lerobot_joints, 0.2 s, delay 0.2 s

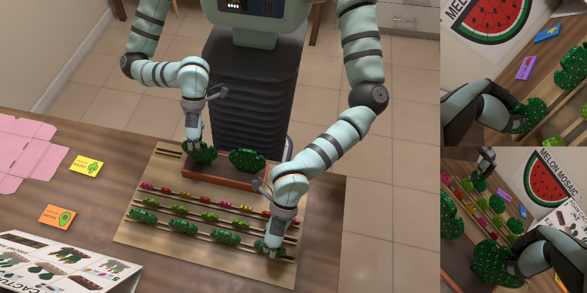R joints 37 25 -43 118 61 -125 100, 420 -66 168, -7 -1 -100, 99 7 -7, 5, tips 13 30 104, 18 48 105, 3 47 105. L joints 52 32 -51 66 49 -64 64, 622 183 85, 0 0 -100, -100 -1 0, 7, tips 13 -30 104, 17 -49 105, 4 -50 105. Torso joints 321. Base. Camera 899 179 934, -53 -20 -83, -27 96 -6
{"right_j1.pos": 36.9, "right_j2.pos": 24.6, "right_j3.pos": -43.3, "right_j4.pos": 117.9, "right_j5.pos": 60.6, "right_j6.pos": -125.3, "right_j7.pos": 99.6, "right_grip.pos": 6, "right_thumb_x.pos": 13.1, "right_thumb_y.pos": 30.1, "right_thumb_z.pos": 103.8, "right_index_x.pos": 17.7, "right_index_y.pos": 47.8, "right_index_z.pos": 104.6, "right_middle_x.pos": 3.4, "right_middle_y.pos": 47.0, "right_middle_z.pos": 104.8, "left_j1.pos": 52.1, "left_j2.pos": 32.2, "left_j3.pos": -50.6, "left_j4.pos": 66.3, "left_j5.pos": 49.4, "left_j6.pos": -64.5, "left_j7.pos": 63.6, "left_grip.pos": 9, "left_thumb_x.pos": 13.0, "left_thumb_y.pos": -29.7, "left_thumb_z.pos": 103.8, "left_index_x.pos": 17.4, "left_index_y.pos": -49.2, "left_index_z.pos": 104.9, "left_middle_x.pos": 3.5, "left_middle_y.pos": -50.1, "left_middle_z.pos": 104.8, "t1.pos": 321.3, "forward.pos": 0.0, "left.pos": 0.0, "turn_left.pos": 0.0}

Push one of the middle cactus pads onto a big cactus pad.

{"right_j1.pos": 36.4, "right_j2.pos": 24.8, "right_j3.pos": -43.6, "right_j4.pos": 118.9, "right_j5.pos": 59.9, "right_j6.pos": -125.4, "right_j7.pos": 99.9, "right_grip.pos": 2, "right_thumb_x.pos": 13.0, "right_thumb_y.pos": 31.7, "right_thumb_z.pos": 103.3, "right_index_x.pos": 17.6, "right_index_y.pos": 47.0, "right_index_z.pos": 104.2, "right_middle_x.pos": 3.5, "right_middle_y.pos": 45.5, "right_middle_z.pos": 104.9, "left_j1.pos": 52.1, "left_j2.pos": 32.2, "left_j3.pos": -50.6, "left_j4.pos": 66.2, "left_j5.pos": 49.4, "left_j6.pos": -64.4, "left_j7.pos": 63.6, "left_grip.pos": 4, "left_thumb_x.pos": 13.0, "left_thumb_y.pos": -32.1, "left_thumb_z.pos": 103.0, "left_index_x.pos": 17.4, "left_index_y.pos": -46.8, "left_index_z.pos": 104.1, "left_middle_x.pos": 3.5, "left_middle_y.pos": -48.7, "left_middle_z.pos": 104.2, "t1.pos": 321.3, "forward.pos": 0.2, "left.pos": 0.1, "turn_left.pos": 0.0}
